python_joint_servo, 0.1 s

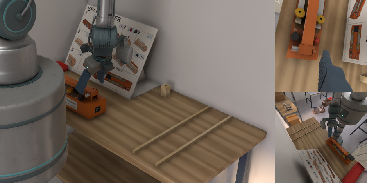R joints -10 54 130 133 33 -38, 449 174 147, 23 44 -86, 97 0 26, 80. Torso joints 404. Base. Camera -418 -1043 895, 58 67 -47, 77 -64 4
arm.servo_j([-0.180, 0.937, 2.275, 2.328, 0.574, -0.655])
arm.gripper.move(0.080)
torso.move(0.404)
base.move(0.000, 0.000, 0.000)

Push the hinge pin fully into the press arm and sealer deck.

arm.servo_j([-0.302, 0.855, 2.265, 2.298, 0.451, -0.499])
arm.gripper.move(0.084)
